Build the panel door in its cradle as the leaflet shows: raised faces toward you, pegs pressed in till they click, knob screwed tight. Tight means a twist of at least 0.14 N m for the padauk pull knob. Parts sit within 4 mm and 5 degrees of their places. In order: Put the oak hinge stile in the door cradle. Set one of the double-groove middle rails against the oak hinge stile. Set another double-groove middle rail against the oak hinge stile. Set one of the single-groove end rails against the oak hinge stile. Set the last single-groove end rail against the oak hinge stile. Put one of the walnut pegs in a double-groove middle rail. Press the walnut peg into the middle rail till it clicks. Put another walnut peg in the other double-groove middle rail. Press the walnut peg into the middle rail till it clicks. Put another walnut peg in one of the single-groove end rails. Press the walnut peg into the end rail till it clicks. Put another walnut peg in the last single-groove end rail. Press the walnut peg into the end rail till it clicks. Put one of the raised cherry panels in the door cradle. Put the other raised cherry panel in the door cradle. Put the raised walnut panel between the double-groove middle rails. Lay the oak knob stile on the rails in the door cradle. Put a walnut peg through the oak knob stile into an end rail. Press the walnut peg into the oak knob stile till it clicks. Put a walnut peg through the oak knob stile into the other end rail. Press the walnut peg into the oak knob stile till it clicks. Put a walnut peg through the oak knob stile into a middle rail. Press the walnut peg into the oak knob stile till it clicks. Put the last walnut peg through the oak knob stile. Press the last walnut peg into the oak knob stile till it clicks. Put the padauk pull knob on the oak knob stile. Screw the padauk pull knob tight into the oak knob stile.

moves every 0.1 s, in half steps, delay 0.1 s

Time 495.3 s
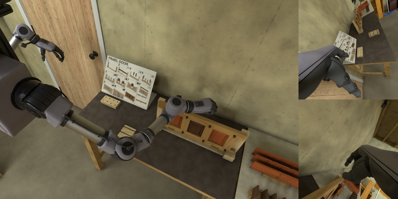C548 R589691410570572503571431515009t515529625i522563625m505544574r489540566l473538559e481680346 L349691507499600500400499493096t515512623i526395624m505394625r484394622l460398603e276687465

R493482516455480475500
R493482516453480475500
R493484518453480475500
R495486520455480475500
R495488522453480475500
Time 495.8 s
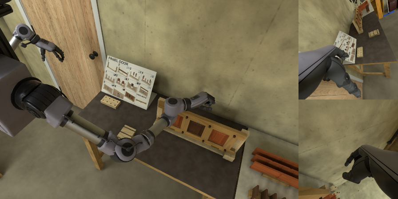C548 R588685415587549489545435561009t515529625i522563625m505544574r489540566l473538559e481679344 L349691507499600500400499493096t515512623i526395624m505394625r484394622l460398603e276687465

R493488520455482477500
R493490516461484480500
R495490514465484482500
R497492510475490486500
R500496506485494491500
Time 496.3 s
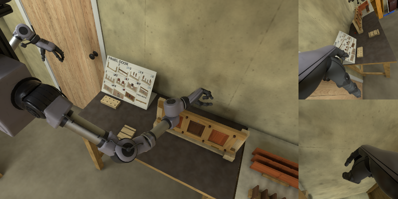C548 R587681419595527487524455586009t515529625i522563625m505544574r489540566l473538559e482677343 L349691507499600500400499493096t515512623i526395624m505394625r484394622l460398603e276687465

R500500504494496498500
hold
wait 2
Rt500499500i500502501m500500501
Rt500490502i501513503m500501512
Rt500475502i502524503m500514535
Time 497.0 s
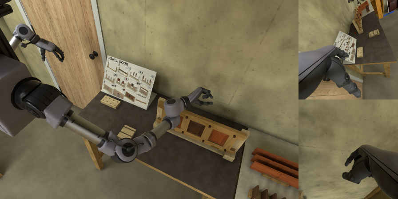C548 R587681419596526488522457588010t515529625i522565626m505544575r489540566l473538559e483677343 L349691507499600500400499493096t515512623i526395624m505394625r484394622l460398603e276687465

Rt500466500i503535499m500537547
Rt501468497i503527497m500557538
Ri502518496m500544517
Rm500527502
Rm500512499
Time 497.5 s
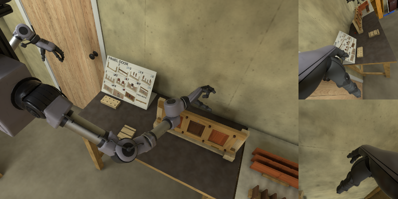C548 R587681419596526488522457588095t515490624i526603625m505597626r489540566l473538559e483677343 L349691507499600500400499493096t515512623i526395624m505394625r484394622l460398603e276687465

hold
R498500502
R495506510498494502500
R486514527496482506500
R475524545493470512500
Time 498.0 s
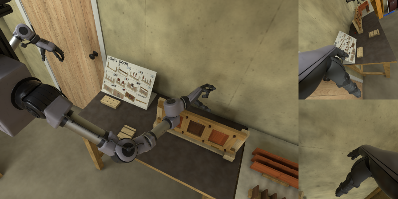C548 R586682420596527490521458588096t515488623i526605625m505606625r489540566l473538559e483677343 L349691507499600500400499493096t515512623i526395624m505394625r484394622l460398603e276687465

R461532558491460515500
R446538565489454519500
R432540564487448521500
R424538558487448519500
R421534549489448519500
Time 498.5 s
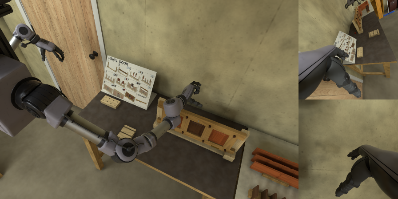C548 R572692438587542525488468594096t516488623i526605625m505606625r489540566l473538559e482677343 L349691507499600500400499493096t515512623i526395624m505394625r484394622l460398603e276687465

R430528536491454517500
R447520523493466514500
R463512512496478508500
R484504505498490504500
R496502502
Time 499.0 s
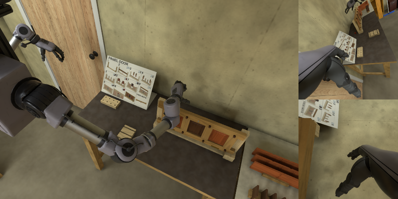C548 R556698447570554547462472588096t516488623i526605625m505606625r489540566l473538559e482677343 L349691507499600500400499493096t515512623i526395624m505394625r484394622l460398603e276687465

hold
hold
R494502496498494500500
R486508493492490502500t499506501i500498500m500498500
R475516488486482501500t499509501i500495501m500494500
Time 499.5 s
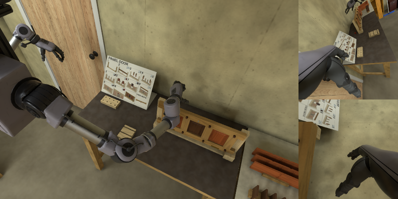C548 R556699447569554548460472588096t516488623i526605625m505606625r489540566l473538559e482677343 L349691507499600500400499493096t515512623i526395624m505394625r484394622l460398603e276687465

R463522484480474501500t500512501i499492501m500491500
R453526475476468501500t500511500i499491500m500490500
R446530469470464502500t500511500i499490500m500489500
R446532461468464502500t500511500i499490500m500489500
R449532455468464504500t500508500i499490500m500489500
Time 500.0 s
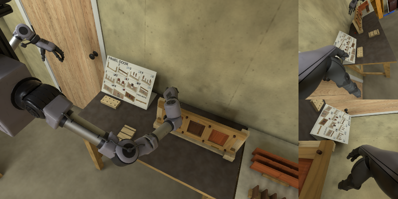C548 R544705441556565552440489579075t515504624i525593625m505594625r489540566l473538559e485671338 L349691507499600500400499493096t515512623i526395624m505394625r484394622l460398603e276687465

R449532449468464506500t500508500i499489500m500489500
R451530447466466506500t500504500i500501500m500499500
R451530443466466506500t500510499i500499500m500498500r500500499l500500499
R451530443468464504500t500501500i500498500m500498500r500500501l500500501
R451532445472460500500t500501500m500495500r500500501l500500501
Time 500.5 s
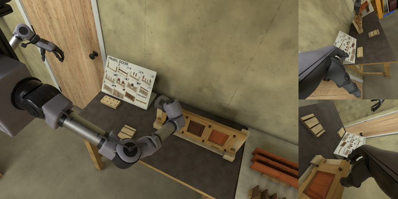C548 R528715426535583543416508553052t515517624i524584626m505583625r489540566l473538559e487663333 L349691507499600500400499493096t515512623i526395624m505394625r484394622l460398603e276687465

R451532447474456496500t500497500i500495500r500500501l500500501
R451534451478454493500t500504500i500498500r500500499l500500499
R449534453480452493500t501512499i500496500m500496499r500500497l500500497
R451532451480454495500t500499500i500499500m500499500r500500499l500500499
R453528447480452495500r500500501l500500501
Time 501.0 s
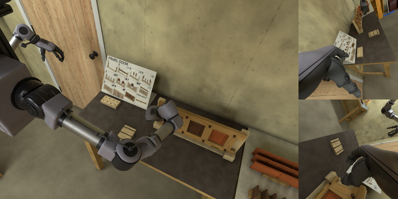C548 R515724414524589538403519516044t515520624i523579626m505578625r489540565l473538559e487661331 L349691507499600500400499493096t515512623i526395624m505394625r484394622l460398603e276687465

R455526443480450497500
R459524443480452499500m500501500
R459522441482452501500
R462518440482452501500
R464516436480452503500
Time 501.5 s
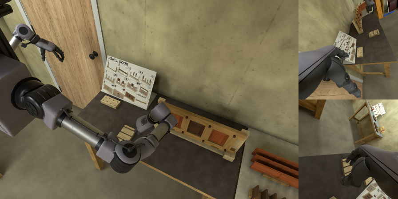C548 R503731399512595530407521469048t515515624i523578626m505578625r489540566l473538560e486660328 L349691507499600500400499493096t515512623i526395624m505394625r484394622l460398603e276687465

R468512438480454505500
R471510442482456507500
R477506451484464505500
R482504465488476503500
R489502479492486502500
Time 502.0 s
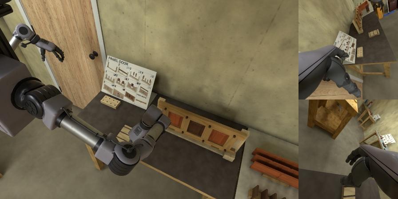C548 R493734381498599515429509430048t515515624i523578626m505578625r489540566l473538560e486658326 L349691507499600500400499493096t515512623i526395624m505394625r484394622l460398603e276687465

R494502492496492502500
hold
R500500500
hold
B500500501
B505498508
